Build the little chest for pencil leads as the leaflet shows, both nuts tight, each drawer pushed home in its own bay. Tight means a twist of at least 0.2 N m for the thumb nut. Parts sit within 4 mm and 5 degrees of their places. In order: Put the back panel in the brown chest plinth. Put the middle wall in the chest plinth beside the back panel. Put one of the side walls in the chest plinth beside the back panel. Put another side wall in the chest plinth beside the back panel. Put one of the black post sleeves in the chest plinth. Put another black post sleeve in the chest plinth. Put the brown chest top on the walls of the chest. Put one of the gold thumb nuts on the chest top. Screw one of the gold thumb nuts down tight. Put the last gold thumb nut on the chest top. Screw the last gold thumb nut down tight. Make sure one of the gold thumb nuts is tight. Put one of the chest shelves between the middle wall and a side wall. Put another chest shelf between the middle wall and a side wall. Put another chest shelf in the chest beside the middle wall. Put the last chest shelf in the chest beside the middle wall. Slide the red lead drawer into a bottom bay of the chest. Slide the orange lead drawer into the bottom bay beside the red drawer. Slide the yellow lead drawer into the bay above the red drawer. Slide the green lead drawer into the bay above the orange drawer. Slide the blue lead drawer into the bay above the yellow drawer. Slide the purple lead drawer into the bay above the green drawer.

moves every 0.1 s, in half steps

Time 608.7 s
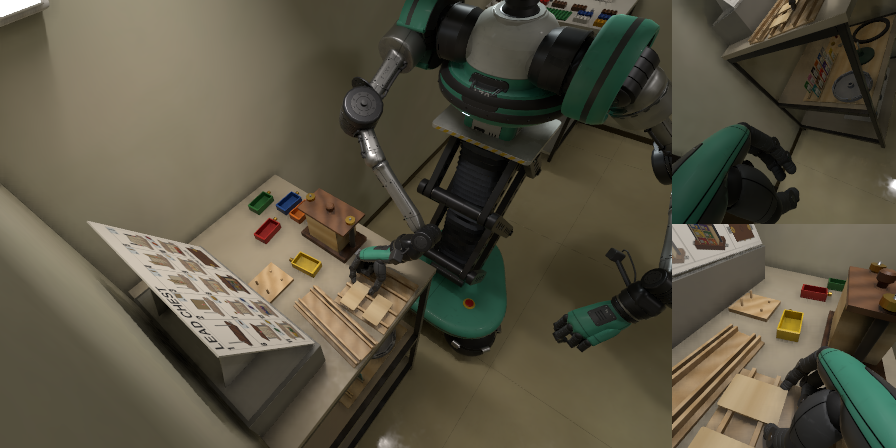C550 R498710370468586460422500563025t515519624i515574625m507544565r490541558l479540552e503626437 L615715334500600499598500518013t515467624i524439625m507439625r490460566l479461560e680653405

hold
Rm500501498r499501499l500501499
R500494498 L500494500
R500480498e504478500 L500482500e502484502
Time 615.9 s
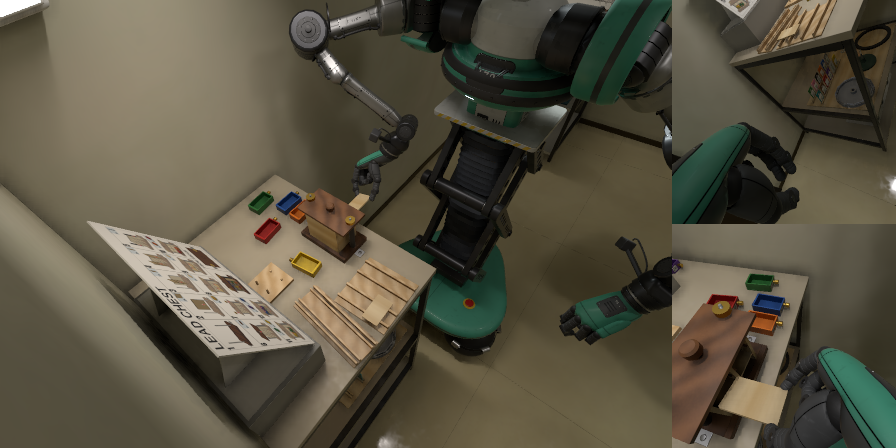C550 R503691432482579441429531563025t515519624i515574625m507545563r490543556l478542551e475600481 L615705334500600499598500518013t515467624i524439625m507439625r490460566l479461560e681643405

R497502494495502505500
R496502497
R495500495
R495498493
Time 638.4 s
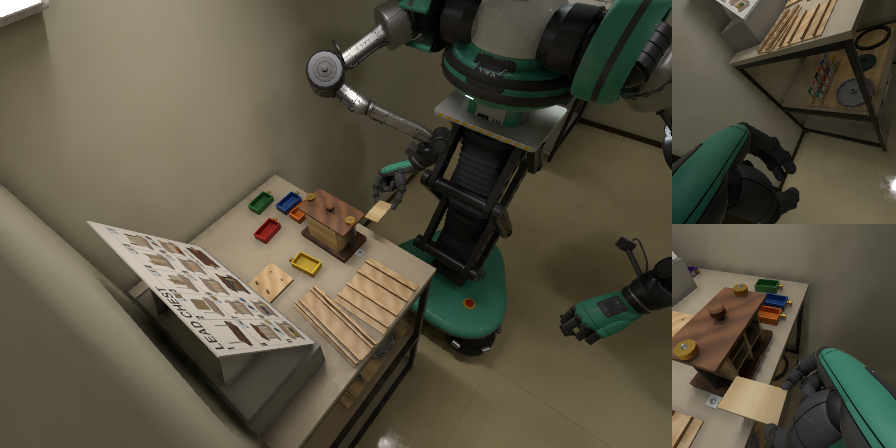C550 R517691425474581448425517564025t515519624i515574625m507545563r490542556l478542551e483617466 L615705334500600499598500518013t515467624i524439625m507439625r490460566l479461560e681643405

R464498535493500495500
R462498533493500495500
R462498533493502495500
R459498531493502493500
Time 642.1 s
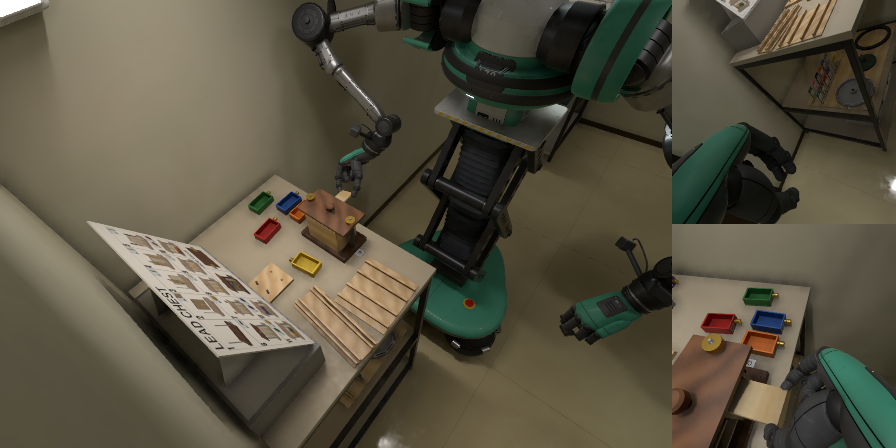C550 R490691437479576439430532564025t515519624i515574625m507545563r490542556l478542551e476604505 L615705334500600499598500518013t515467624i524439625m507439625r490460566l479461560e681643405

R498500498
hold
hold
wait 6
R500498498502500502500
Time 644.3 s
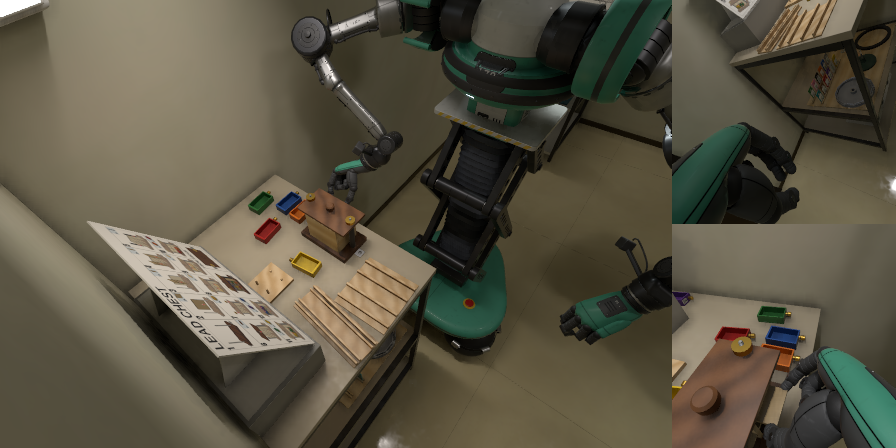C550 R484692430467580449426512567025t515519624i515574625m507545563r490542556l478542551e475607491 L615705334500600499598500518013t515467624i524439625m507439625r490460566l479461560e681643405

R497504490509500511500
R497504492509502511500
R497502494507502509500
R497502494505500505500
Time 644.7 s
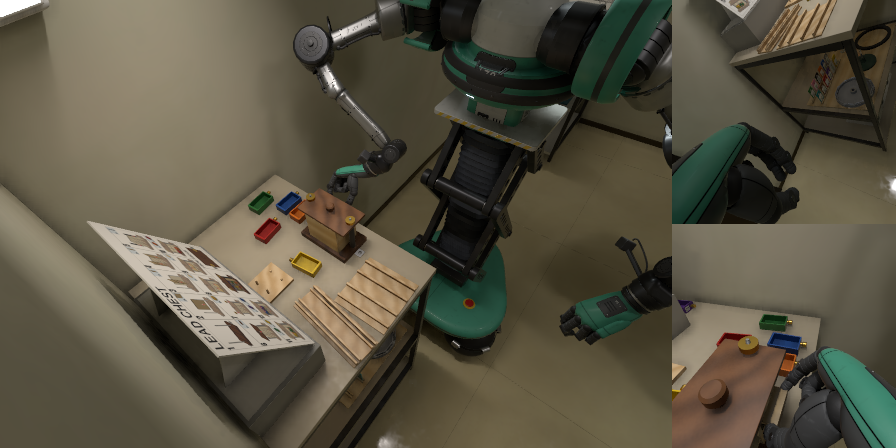C550 R483693429461580454426503568025t515519624i515574625m507545563r490542556l478542551e476609485 L615705334500600499598500518013t515467624i524439625m507439625r490460566l479461560e681643405

R498504496504500503500
hold
hold
hold
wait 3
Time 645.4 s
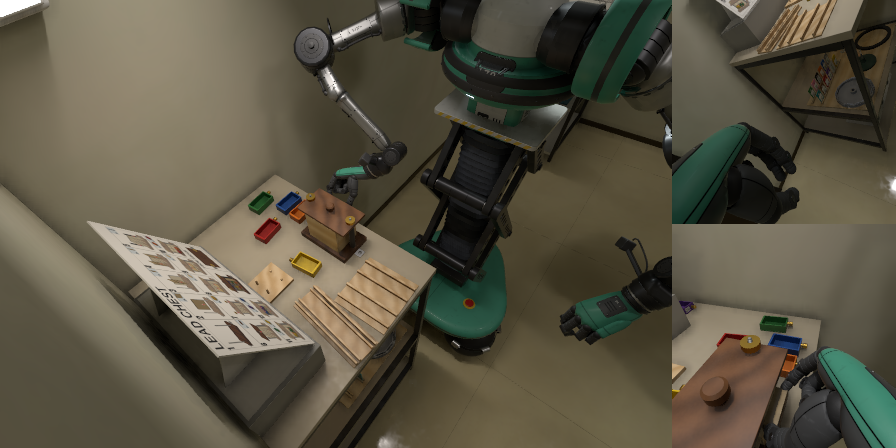C550 R483694428460580456426501568025t515519624i515574625m507545563r490542556l478542551e477610483 L615705334500600499598500518013t515467624i524439625m507439625r490460566l479461560e681643405

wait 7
Rt500507499i501493499
Rt500501500i500499500
Rt500499500i500501500
Rt500499500i500501500
Rt500498500i500502500
Rt500497500i500502500
Rt500496500i500504500
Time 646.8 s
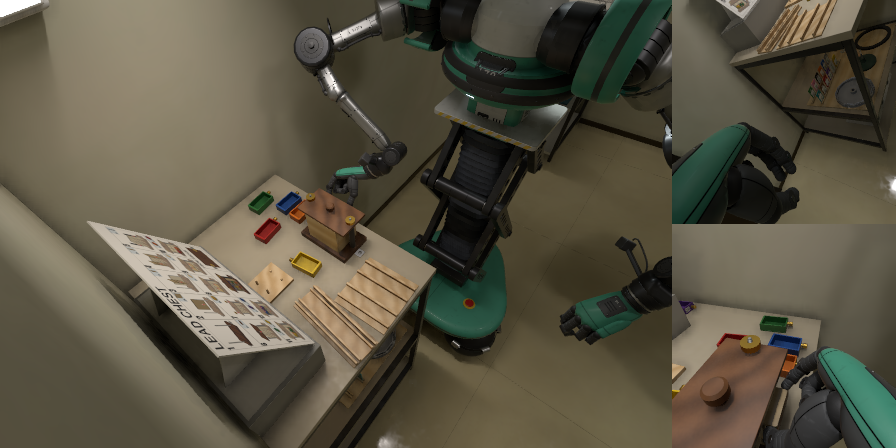C550 R483694428460580456426501568030t515516624i515578625m507545563r490542556l478542551e477610483 L615705334500600499598500518013t515467624i524439625m507439625r490460566l479461560e681643405

Ri500503500m500499504r500499502l500499501
Rm500498507r500499504l501498505
Rm500498507l500499503
Rm500500506r500499506l501499506
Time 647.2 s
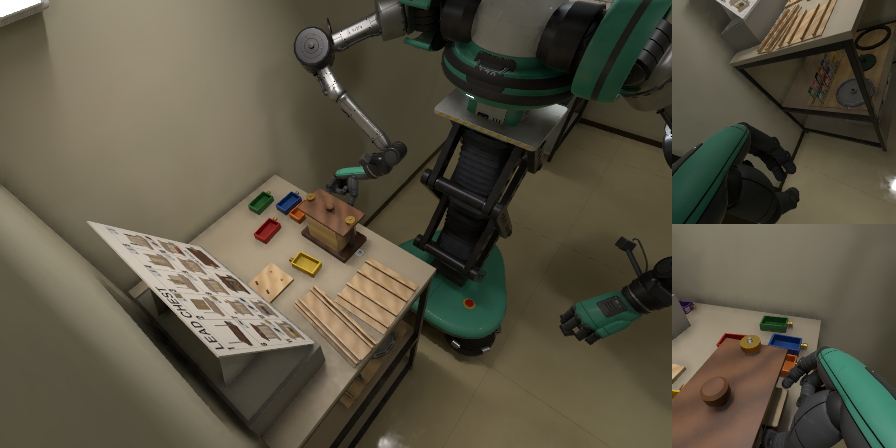C550 R483694428460580456426501568033t514513624i515580625m507543570r490541560l478540555e477610483 L615705334500600499598500518013t515467624i524439625m507439625r490460566l479461560e681643405

Rm500501505
Rr500499505
Rr500500502
Rr500500502l500499501
R502500502498498502500
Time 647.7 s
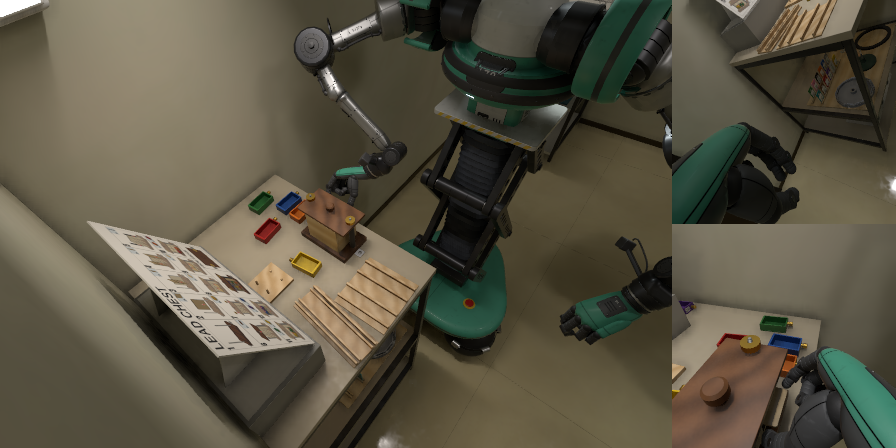C550 R483694428460580456426501568033t514513624i515580625m507544574r490540566l479539559e477610483 L615705334500600499598500518013t515467624i524439625m507439625r490460566l479461560e681643405

R507500509497498504500
R512500515495498507500
R512498515493498507500
R509500511495498505500
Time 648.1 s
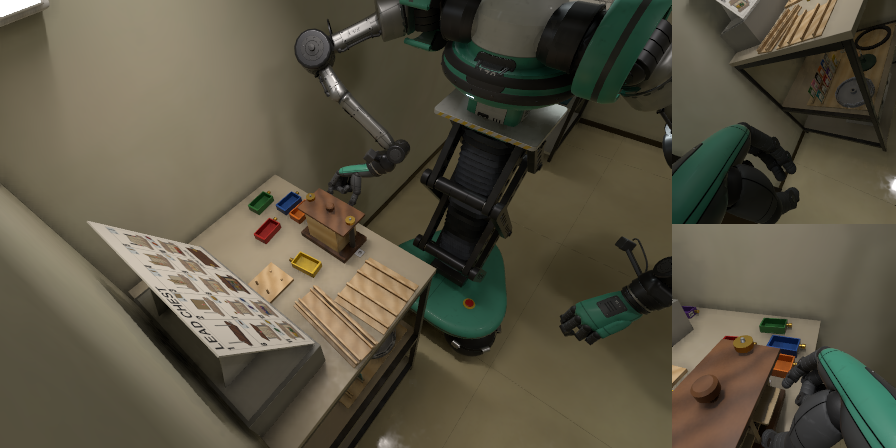C550 R485694430458577452425500566033t514513624i515580625m507544574r490540566l479539559e477611484 L615705334500600499598500518013t515467624i524439625m507439625r490460566l479461560e681643405

R505500505
hold
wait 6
Rt500501500i500499500
Rt500507500i500493500
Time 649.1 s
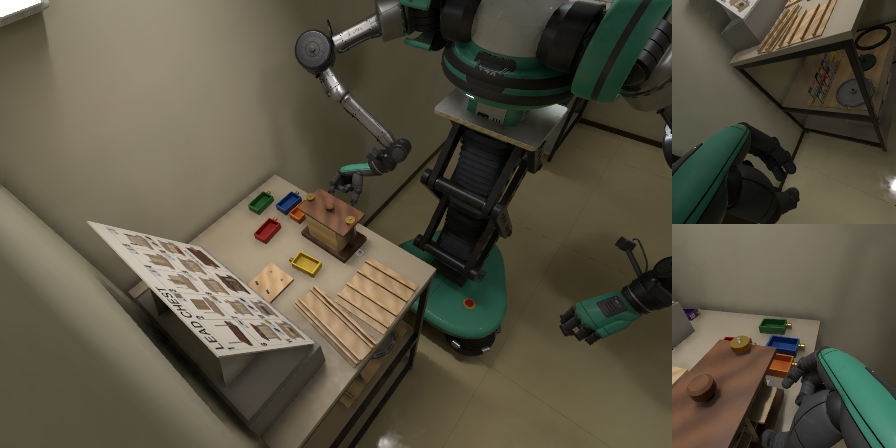C550 R486694431457576451425500566033t514514624i515579625m507544574r490540566l479539559e477612484 L615705334500600499598500518013t515467624i524439625m507439625r490460566l479461560e681643405

Rt500512500i500488500
Rt500512500i500488500
Rt501510500i501488500
Rt501510500
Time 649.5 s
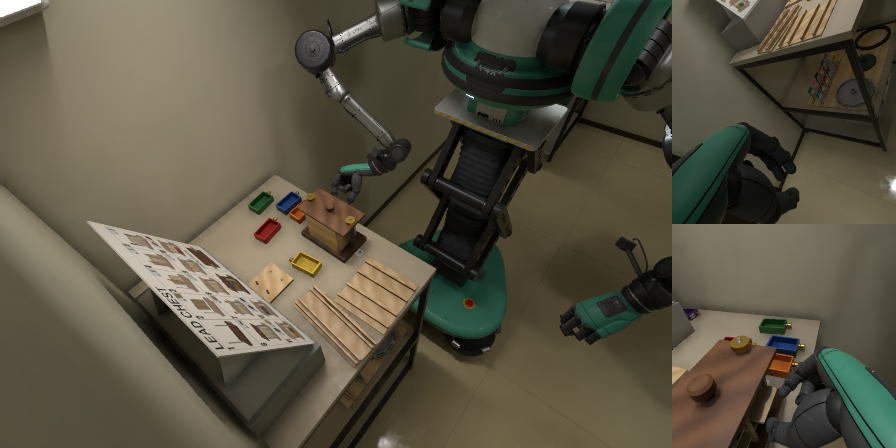C550 R486694431457576451425500566012t515527624i515565626m507544574r490540566l479539559e477612484 L615705334500600499598500518013t515467624i524439625m507439625r490460566l479461560e681643405

Rt500508500
Rt500503500i500496500
Rt500499500i500499500
Rt500504499i500494499r500500499
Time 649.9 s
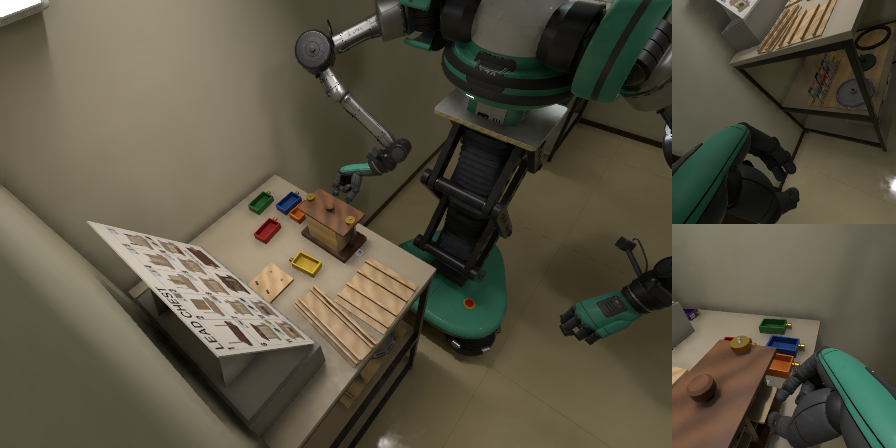C550 R486694431457576451425500566005t515532624i516561625m507544574r490540566l479539559e477612484 L615705334500600499598500518013t515467624i524439625m507439625r490460566l479461560e681643405

Rt500500499i500499500r501500500
Rt500504499i500496499r500500499
Rt500498501i500502501r500500501
R498500498t500500501i500499499r499500500
R496500497i500502501
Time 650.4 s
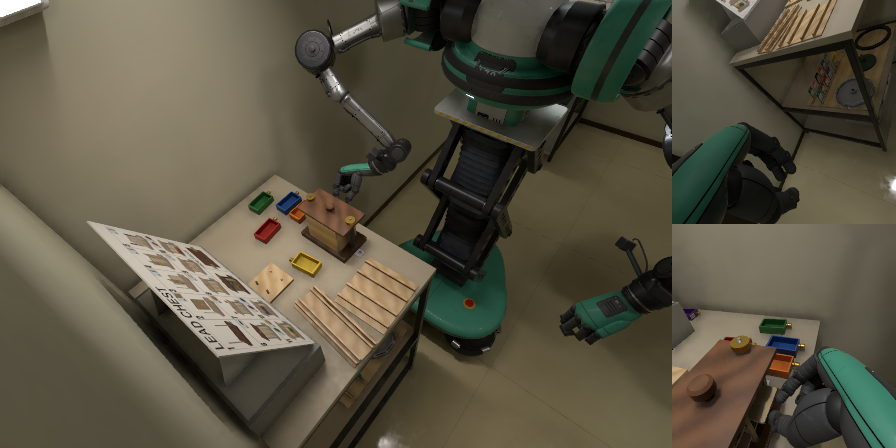C550 R486694431457576451425500566003t515533624i516558625m507544574r490540566l479539559e477612484 L615705334500600499598500518013t515467624i524439625m507439625r490460566l479461560e681643405

R495498495i500501500
R493498495r501500500
R493500493
R491500491
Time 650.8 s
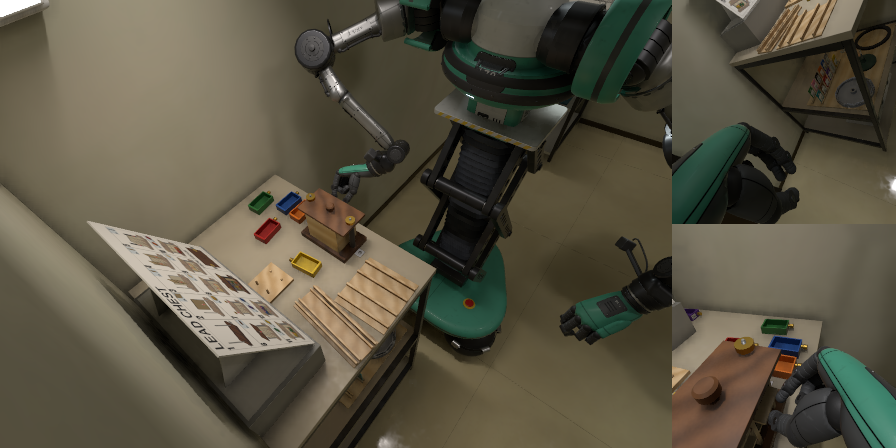C550 R484694430457576451425500566002t515534625i516559625m507544574r490540566l479539559e477611483 L615705334500600499598500518013t515467624i524439625m507439625r490460566l479461560e681643405

R491498491
R491498491
R493500493
R495500495
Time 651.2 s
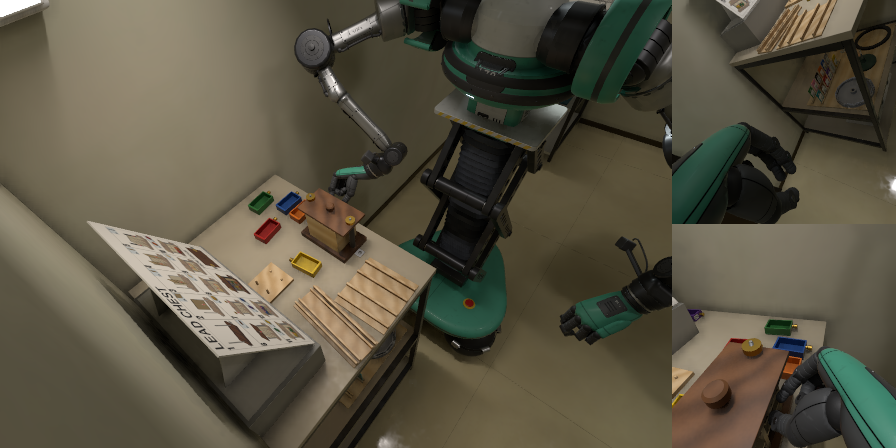C550 R482694428457576451425500566002t515534625i516559625m507544574r491540566l479539559e477611483 L615705334500600499598500518013t515467624i524439625m507439625r490460566l479461560e681643405

R495500495
R496500497
R498500498
hold
hold
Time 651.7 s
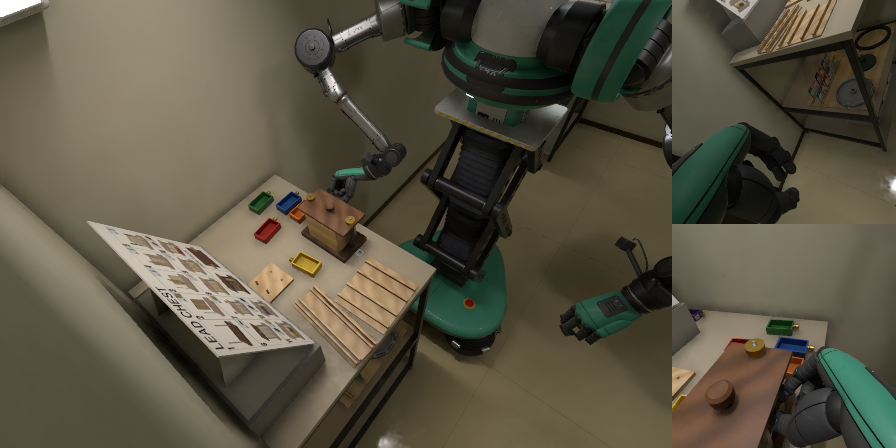C550 R482694427457576451425500566002t515534624i516559625m507544574r491540566l479539559e477611483 L615705334500600499598500518013t515467624i524439625m507439625r490460566l479461560e681643405

hold
Rt500501500
Ri500501501
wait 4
Ri499501500
Ri499501499
hold
hold
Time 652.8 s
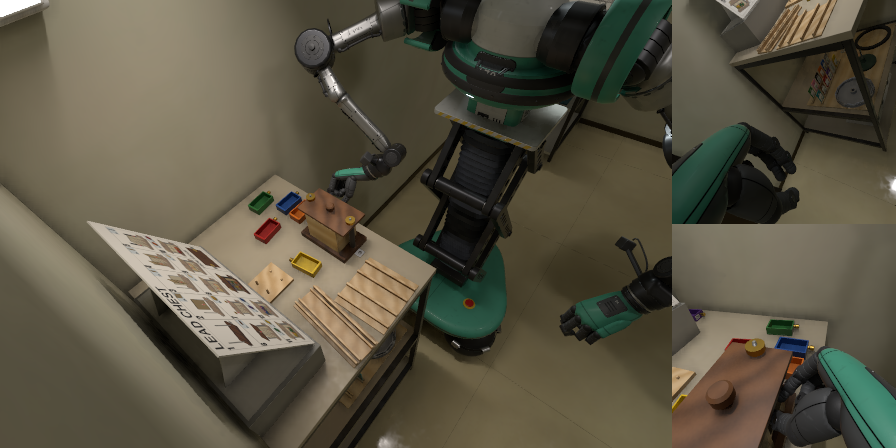C550 R482694427457576451425500566002t515534625i516560625m507544574r491540566l479539559e477611483 L615705334500600499598500518013t515467624i524439625m507439625r490460566l479461560e681643405

R503500506t501500500
R507498511
R510498519502500500500
R511498523504498498500i500500501
